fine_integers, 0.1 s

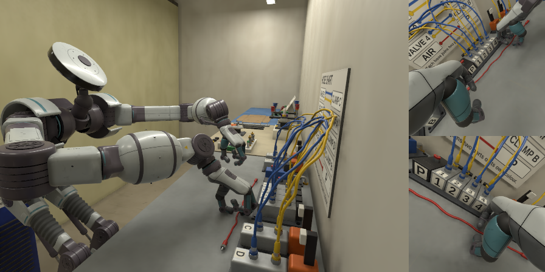R 897 -149 0, 6 0 -100, 100 -4 6, 8, tips 24 38 133, 26 78 135, 9 54 92. L 818 140 72, 0 0 -100, -90 43 0, 13, tips 24 -35 133, 26 -81 135, 8 -54 93. Base. Camera 1027 -892 433, -30 93 -22, 95 32 1
89728,-14878,-47,22397,21504,691,762,2432,3799,13328,2637,7761,13506,886,5440,9235,81810,13971,7158,16743,-26574,-49,1283,2421,-3453,13324,2592,-8136,13500,827,-5416,9306,0,0,0

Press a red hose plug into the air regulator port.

89832,-14790,-205,22403,21554,593,853,2448,3740,13334,2637,7778,13516,888,5437,9170,81838,13989,7134,16739,-26569,-48,1279,2413,-3473,13275,2583,-8154,13550,863,-5417,9319,-16,2,0
